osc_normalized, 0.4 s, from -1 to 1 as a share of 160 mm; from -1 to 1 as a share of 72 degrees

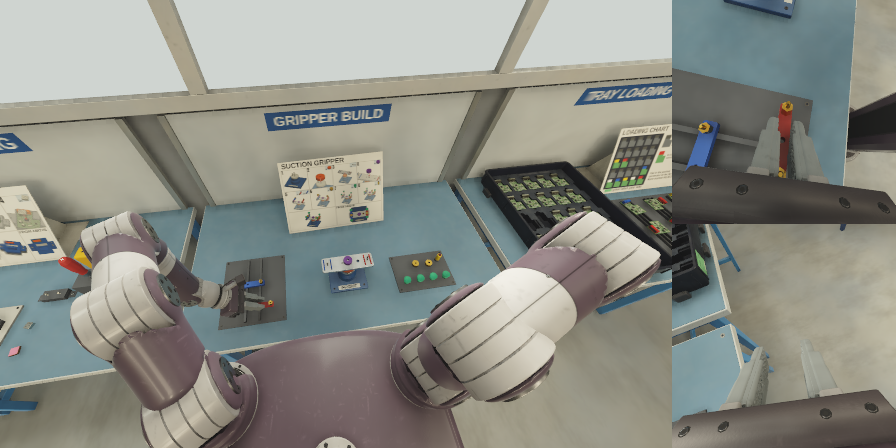R 106 -522 198, -14 -65 -74, -98 21 0, 39. L 340 196 76, 4 -62 -79, -100 -5 -1, 15. Base. Camera 15 -11 893, 60 -9 -80, -15 -99 0

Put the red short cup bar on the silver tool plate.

[-0.002, 0.000, 0.000, 0.000, 0.000, 0.000, 0.17, 0.072, -0.279, 0.351, 0.133, 0.003, 0.075, 0.99, 0.000, 0.000, 0.000]
